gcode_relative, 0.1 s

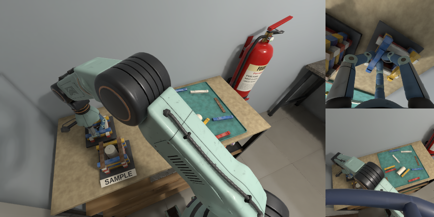R 473 334 948, -7 -3 -100, 100 -4 -7, 15, tips 0 -21 147, 10 7 146, -12 7 145. Base. Head -22 51. Camera 43 182 1533, 59 -23 -77, -37 -93 0

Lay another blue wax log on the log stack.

G91 G1 X0.0 Y0.0 Z0.0 A0.0 B0.0 C0.0 S0.6
M100 (thumb) 0.0 -1.0 -0.2
M100 (index) 0.0 1.0 0.3
